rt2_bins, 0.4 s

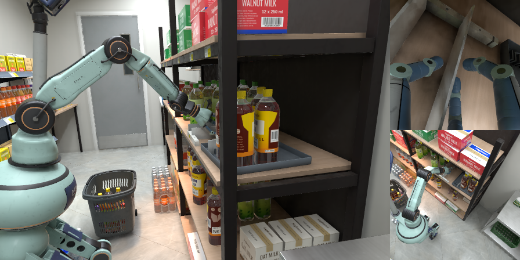R 718 123 916, 81 -9 -57, -10 -99 0, 32, tips 0 -28 146, 19 11 146, -19 11 146. Base. Camera 292 -1009 1204, 24 94 -24, 97 -26 -4

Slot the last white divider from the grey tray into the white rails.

0 127 128 130 128 128 128 188 128 130 128 128 128 128 128 128 128 128 128 128
